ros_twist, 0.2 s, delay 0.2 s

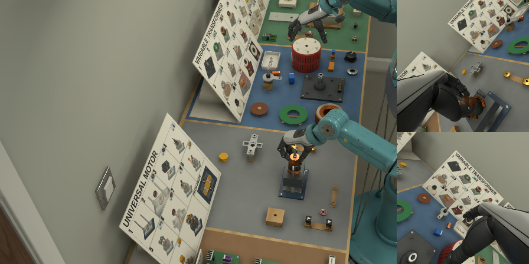R 419 -209 1048, 0 0 -100, 100 0 0, 96, tips 15 -12 123, 21 106 124, 4 106 125. L 389 289 983, 2 1 -100, -98 20 -1, 19, tips 16 -30 124, 25 -62 125, 6 -65 125. Base. Camera 262 1402 2280, 25 -65 -72, -96 -26 -10

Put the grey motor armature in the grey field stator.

right_twist: {linear: {x: 0.000, y: 0.000, z: 0.000}, angular: {x: 0.00, y: 0.00, z: 0.00}}
right_gripper: {position: 0.096}
right_thumb: {thumb_x: 0.000, thumb_y: 0.000, thumb_z: 0.000}
right_index: {index_x: 0.000, index_y: 0.000, index_z: 0.000}
right_middle: {middle_x: 0.000, middle_y: 0.000, middle_z: 0.000}
left_twist: {linear: {x: 0.000, y: 0.000, z: -0.025}, angular: {x: 0.00, y: 0.00, z: 0.00}}
left_gripper: {position: 0.004}
left_thumb: {thumb_x: 0.000, thumb_y: 0.000, thumb_z: 0.000}
left_index: {index_x: 0.000, index_y: 0.000, index_z: 0.000}
left_middle: {middle_x: 0.000, middle_y: 0.000, middle_z: 0.000}
cmd_vel: {linear: {x: 0.000, y: 0.000}, angular: {z: 0.00}}
